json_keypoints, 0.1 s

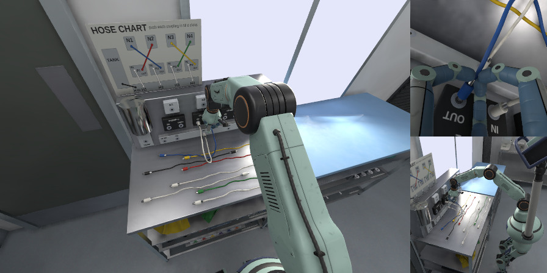R 660 -3 120, 20 0 -98, 0 100 0, 3, tips 0 -14 133, 8 4 132, -3 5 132. Base. Head -15 45. Camera 49 189 696, 68 -18 -71, -26 -97 0
{"arm": {"points": [636.1, -3.7, 237.6, 660.1, -14.9, 120.0, 660.0, 8.0, 120.1], "thumb": [0.0, -13.9, 132.7], "index": [7.6, 4.1, 132.0], "middle": [-3.3, 4.6, 131.8]}, "base": [0.0, 0.0, 0.000], "head": [-0.262, 0.784]}

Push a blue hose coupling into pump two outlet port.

{"arm": {"points": [638.6, -3.7, 239.0, 662.9, -13.4, 121.4, 662.8, 6.6, 121.5], "thumb": [0.0, -6.9, 128.7], "index": [0.3, -0.5, 126.6], "middle": [2.3, -1.3, 125.9]}, "base": [0.1, 0.0, 0.000], "head": [-0.264, 0.784]}
